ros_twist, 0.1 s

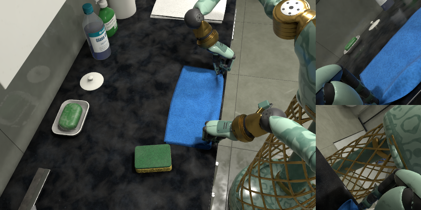R 180 -291 24, 15 14 -98, -69 72 0, 0, tips 10 30 105, 16 42 105, 5 38 53. L 361 -116 23, 12 -13 -98, -69 71 -17, 0, tips 14 -30 105, 15 -42 105, 5 -38 53. Camera 641 166 724, -26 -53 -81, -85 53 -7

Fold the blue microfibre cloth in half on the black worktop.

right_twist: {linear: {x: 0.000, y: 0.000, z: 0.000}, angular: {x: 0.00, y: 0.00, z: 0.00}}
right_gripper: {position: 0.000}
right_thumb: {thumb_x: -0.005, thumb_y: -0.024, thumb_z: 0.005}
right_index: {index_x: -0.005, index_y: 0.021, index_z: 0.010}
right_middle: {middle_x: 0.000, middle_y: 0.000, middle_z: 0.000}
left_twist: {linear: {x: 0.000, y: 0.000, z: 0.000}, angular: {x: 0.00, y: 0.00, z: 0.00}}
left_gripper: {position: 0.000}
left_thumb: {thumb_x: -0.002, thumb_y: 0.006, thumb_z: 0.012}
left_index: {index_x: -0.005, index_y: -0.013, index_z: 0.009}
left_middle: {middle_x: 0.000, middle_y: 0.000, middle_z: 0.011}
